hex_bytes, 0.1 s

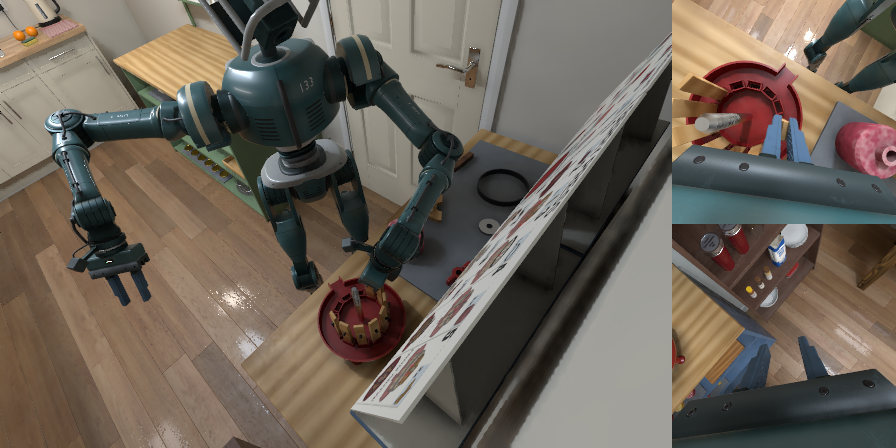R -576 642 376, 7 87 -49, -99 0 -14, 40. L -45 736 433, -37 91 20, 47 0 88, 9. Base. Camera 1701, -13 76 63, 99 16 0

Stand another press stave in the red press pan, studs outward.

800800800800800800A2A7FE801811800800800FEE800800800
